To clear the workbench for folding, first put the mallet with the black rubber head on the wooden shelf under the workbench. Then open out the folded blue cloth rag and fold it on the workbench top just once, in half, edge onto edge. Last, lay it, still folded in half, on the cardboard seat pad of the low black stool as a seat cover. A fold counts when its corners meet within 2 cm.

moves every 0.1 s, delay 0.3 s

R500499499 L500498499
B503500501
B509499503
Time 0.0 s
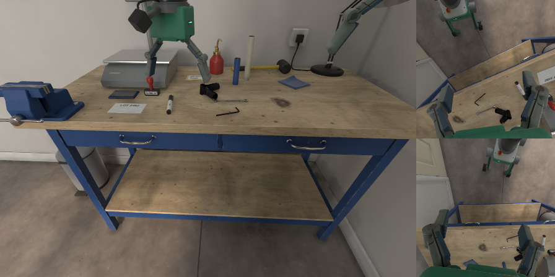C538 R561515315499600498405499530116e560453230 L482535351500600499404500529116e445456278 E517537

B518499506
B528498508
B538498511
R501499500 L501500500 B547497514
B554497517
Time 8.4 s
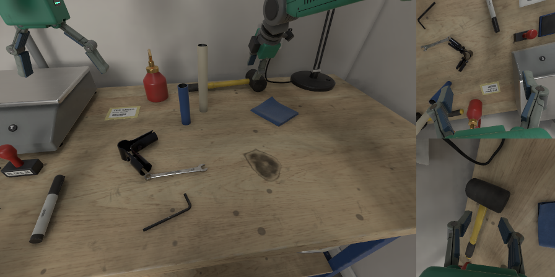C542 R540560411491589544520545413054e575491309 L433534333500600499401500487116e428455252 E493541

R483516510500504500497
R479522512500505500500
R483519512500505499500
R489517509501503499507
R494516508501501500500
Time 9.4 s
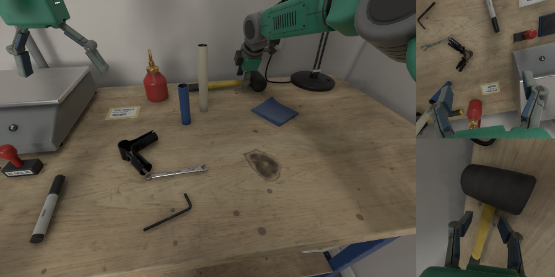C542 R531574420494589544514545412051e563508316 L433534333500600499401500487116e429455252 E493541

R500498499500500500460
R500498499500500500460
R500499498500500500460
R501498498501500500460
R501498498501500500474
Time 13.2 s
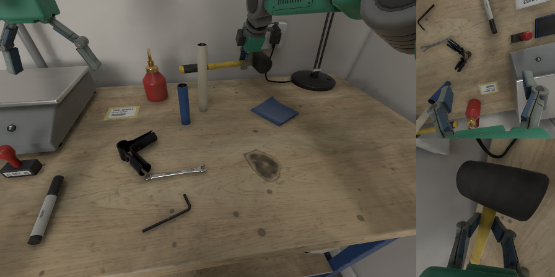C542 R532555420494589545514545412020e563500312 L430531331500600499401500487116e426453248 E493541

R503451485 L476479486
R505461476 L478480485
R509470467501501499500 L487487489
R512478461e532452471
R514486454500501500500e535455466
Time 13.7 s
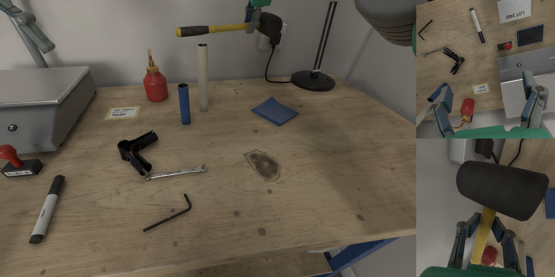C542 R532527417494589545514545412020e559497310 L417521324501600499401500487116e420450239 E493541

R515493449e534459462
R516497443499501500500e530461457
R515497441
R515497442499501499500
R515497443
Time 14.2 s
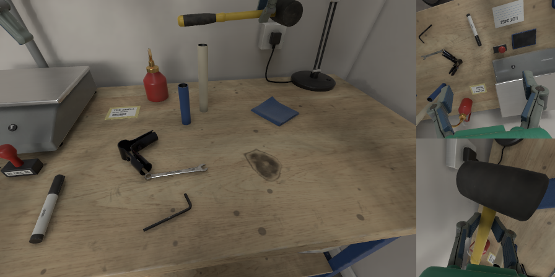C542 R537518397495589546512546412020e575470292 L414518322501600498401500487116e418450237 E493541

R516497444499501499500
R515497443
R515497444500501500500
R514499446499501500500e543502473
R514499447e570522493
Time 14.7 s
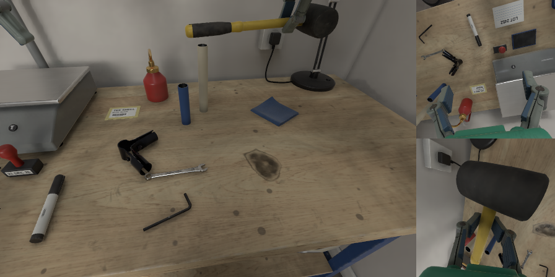C542 R546518366496589546511546412020e590454263 L414518322500600498401500487116e418450238 E493541

R516498448499501499500e581538504
R518497447e573543503
R518497446500501500500e561543502
R513497459500501500500e540531501
R506497480e517515503
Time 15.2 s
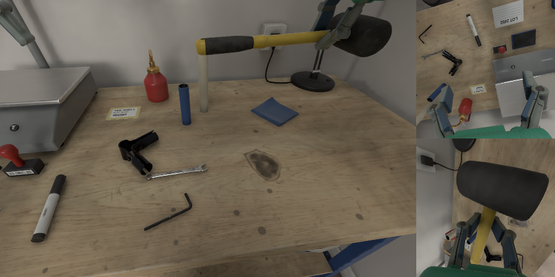C542 R553519338497589546510546412020e621464255 L414518322500600498401500487116e418450239 E493541

Re502504504
hold
hold
hold
L499498497
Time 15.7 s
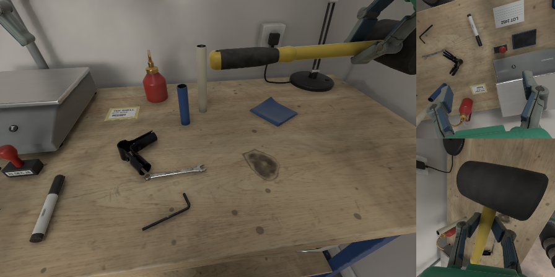C542 R557519325497589546509546412020e631473255 L414518322500600499401500487116e418450239 E493541

R499497499 L499497497
L498497497
R498497499
hold
hold
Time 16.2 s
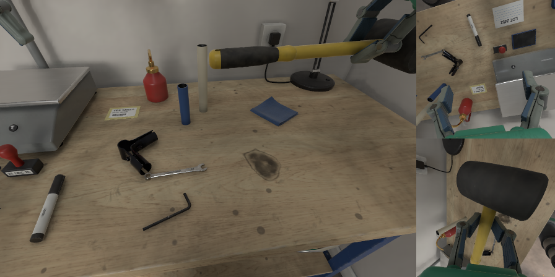C542 R558519325497589546509546411020e632472255 L414518322500600499401500487116e418450238 E493541

hold
B496500500
B487500500
B474500500
B462500499
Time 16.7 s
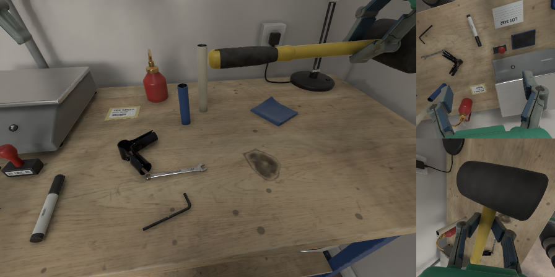C542 R557519326497589545509546411020e631472255 L414518322500600498401500487116e418450238 E493541

B451500499
B442501499
B435501499
B431500499
B431500499
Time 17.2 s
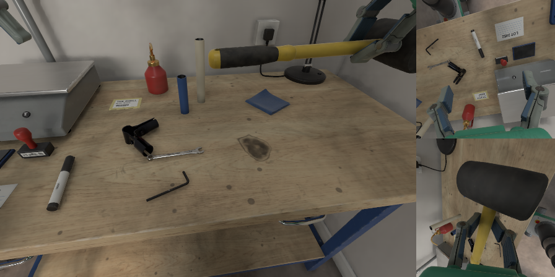C542 R557519325497589545509546411020e631472254 L414518321500600498401500487116e418450237 E493541

B432500499
B437501499
B443500499
L499499500 B452500499
B463500499
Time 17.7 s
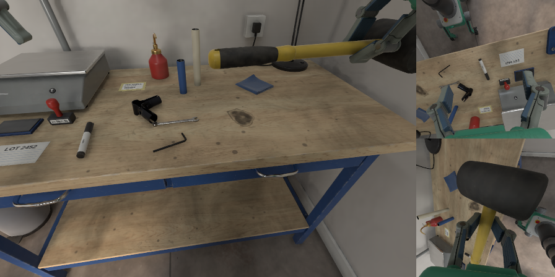C542 R557518326497589546509546412020e631472256 L414518322500600499401500487116e418450239 E493541

B475500500
B488500500
hold
hold
hold
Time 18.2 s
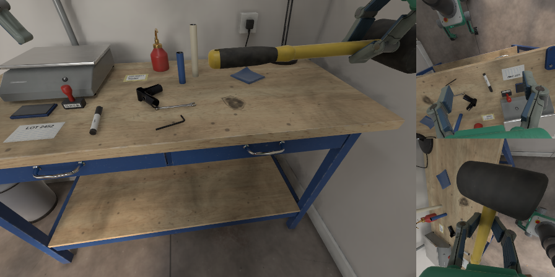C542 R557518326497589546509546412020e631472257 L414517322500600499401500487116e418450240 E493541

hold
L499498497
R499499498 L499501499
R499504499e499506501 L499506499e500507503
R499509499e499512501 L499511498e500513502
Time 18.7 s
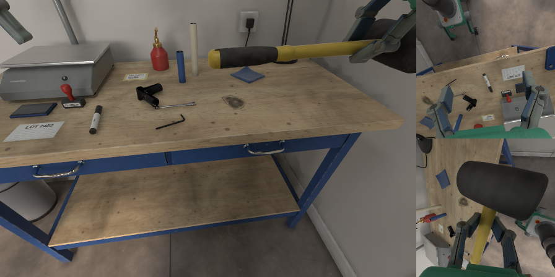C542 R557519326497589546509546411020e631472255 L414518322500600499401500487116e418450238 E493541

R499514498e499518501 L499516498e500519502
R499518498e499520501 L499519499e500521503
R499523498e500522502 L499525499e500523503
R499524499e500522502 L499526498e500523503
R499521498e499521501 L499523498e500522503
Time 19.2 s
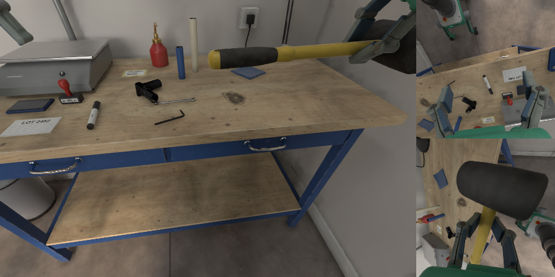C542 R557519326497589546509546411020e631472255 L414518322500600499401500487116e418450239 E493541

R499519498e499521501 L499520498e500522502
R499518498e499521501 L499520498e500522502
R499517498e499521501 L499519499e500522502
R499518498e499521501 L499520499e500522503
R499517498e499520501 L499519499e500522503
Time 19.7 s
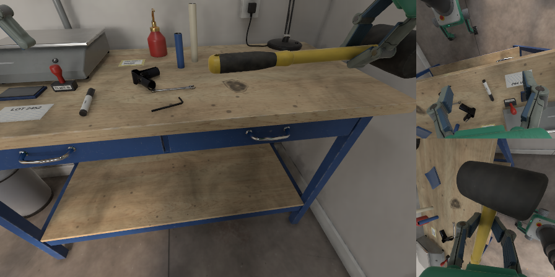C542 R557521326497589546509546411020e632473256 L414520322500600499401500487116e418450239 E493541

R499519498e499520501 L499521498e500522503
R499518499e499520501 L499520498e500522502
R499518499e499520501 L499519498e500522502
R499517498e499520501 L499519499e500522502
R499517498e499521500 L499520499e500522503
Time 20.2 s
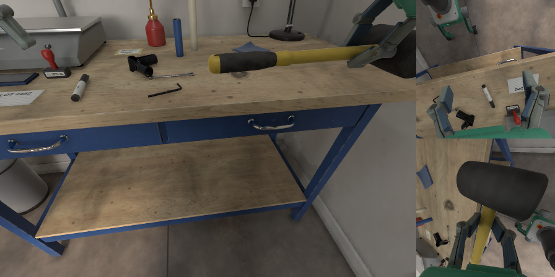C542 R557521326497589546509546411020e632473256 L414520322500600498401500487116e418450239 E493541

R499518498e499521500 L499520499e500523503
R499519499e499521501 L499521499e500523502
R499519498e499522501 L499521498e500523502
R499520498e499522501 L499522498e500523502
R499518498e499521501 L499520499e500523502
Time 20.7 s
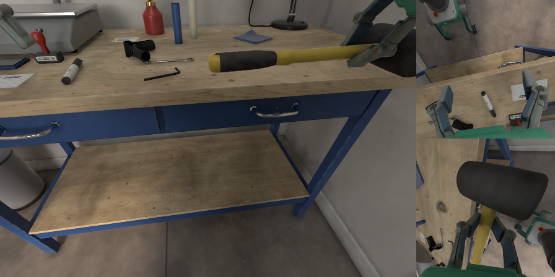C542 R557520326497589546509546411020e632473256 L414519322500600499401500487116e418450239 E493541

R499519499e499521501 L499520499e500523502
R499518499e499521501 L499519499e500523502
R499516498e499521500 L499517498e500523501
R499510498e499518500 L499512498e500520501
R499504498e499511500 L499506499e500512502
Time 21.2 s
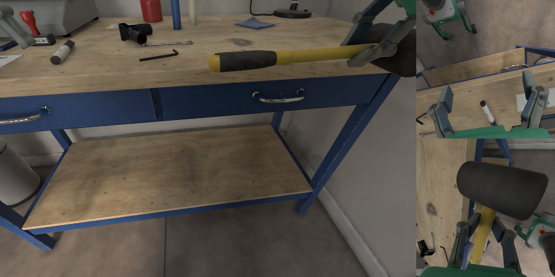C542 R557520326497589546509546411020e632471256 L414519322500600499401500487116e418449239 E493541

Re499503501 L499502499
hold
hold
hold
R499521500e507513516
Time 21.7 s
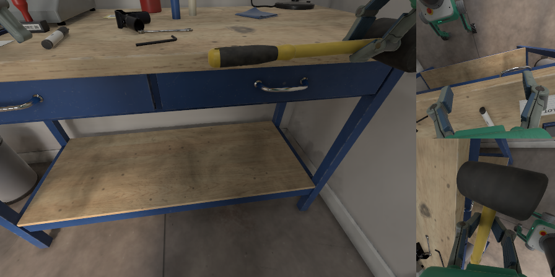C542 R557518326497589546509546411020e631472255 L414518322500600499401500487116e418450238 E493541

R499543500e513528530
R499557501e515536536
R498555501e509529529
R498554501
R499554501
R499554502
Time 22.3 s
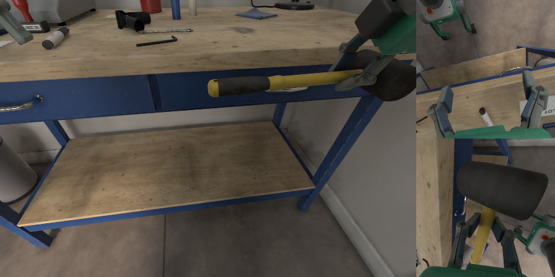C542 R557536327497589546509546411020e636484267 L414518322500600499401500487116e418450238 E493541

R499554503
R498553505
R498552507
R499553509
R499553510e488524532
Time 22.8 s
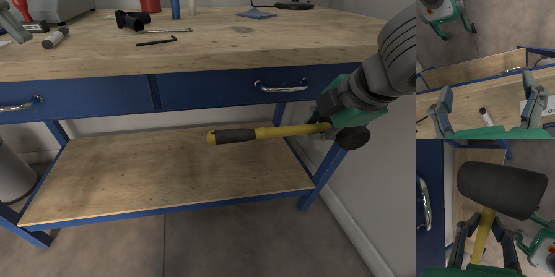C542 R557566329497589546509546411020e634490278 L414518322500600499401500487116e418450238 E493541

R499553512
R498552514
R498550518
R497549520e485533527
R497548522
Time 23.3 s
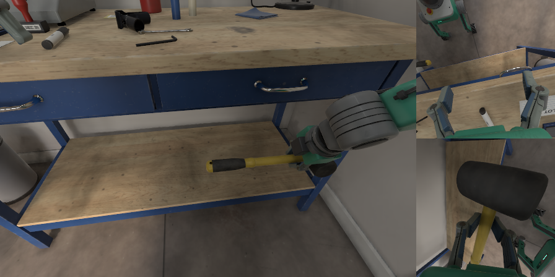C542 R556595334497589545509545411020e627502294 L414518322500600499401500487116e418450238 E493541

R498546523
R497544526
R497544528
R497543530
R497543532
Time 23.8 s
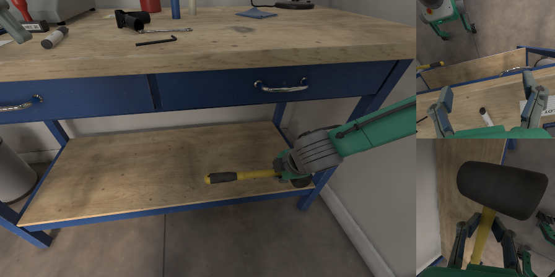C542 R554618344497589545509545411020e620515305 L414518322500600499401500487116e418450238 E493541

R497541532
R497538532e478533512
R496537534
R495538537
R494537541
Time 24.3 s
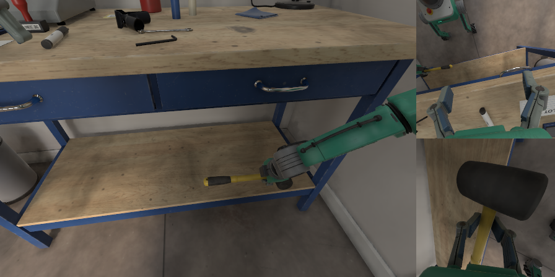C542 R553643359497589545509545411020e609532313 L414518322500600499401500487116e418450238 E493541

R495536544
R496534546501500499500
R496530542
R496523531
R496518518
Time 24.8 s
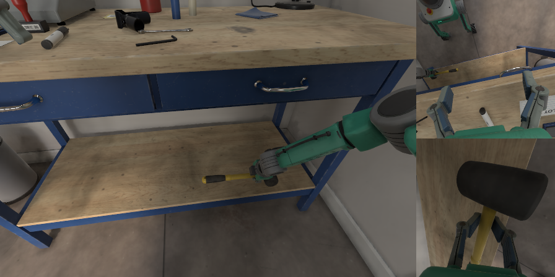C542 R550667380497590544509545411020e588553319 L414518322500600499401500487116e418450238 E493541

R499515510
R499513506
R500510504
R499506501
R500501501
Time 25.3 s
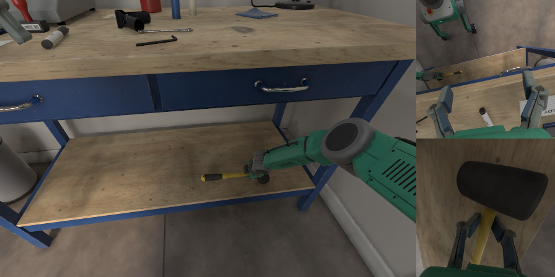C542 R549681391497589545509545411020e576569316 L414518322500600499401500487116e418450238 E493541

hold
hold
hold
R500501499500500500526
hold
